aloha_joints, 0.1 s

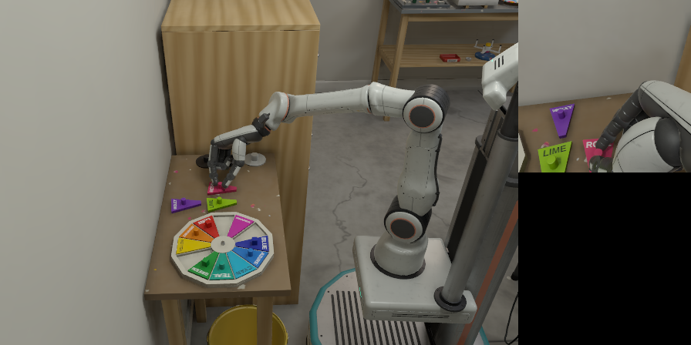R joints 26 -3 112 39 51 -38, 622 -64 30, 20 57 -80, 95 -33 1, 0, tips 22 49 176, 23 79 178, 9 61 101, -14 57 90, -30 56 80. Torso joints 200. Camera 457 1069 881, 3 -81 -58, -100 -4 0
[0.450, -0.054, 1.963, 0.688, 0.886, -0.671, 0.00, 0.022, 0.049, 0.176, 0.023, 0.079, 0.178, 0.009, 0.061, 0.101, -0.014, 0.057, 0.090, -0.030, 0.056, 0.080, 0.200]

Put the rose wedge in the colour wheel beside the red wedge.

[0.444, -0.076, 1.943, 0.652, 0.897, -0.617, 0.00, 0.023, 0.059, 0.173, 0.025, 0.069, 0.174, 0.009, 0.061, 0.096, -0.014, 0.057, 0.086, -0.029, 0.057, 0.078, 0.200]
